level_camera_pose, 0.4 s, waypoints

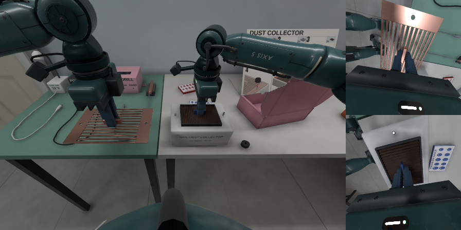R 90 299 355, 0 100 0, -1 0 100, 5. L -149 237 247, 0 100 0, -1 0 100, 11. Base. Head 0 42. Camera 398, 0 67 74, 100 0 0
R523575339500600500499500600005 L463559312500600500499500600011 B500500500 E500500

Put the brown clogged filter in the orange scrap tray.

R523572339500600500499500600000 L463559312500600500499500600000
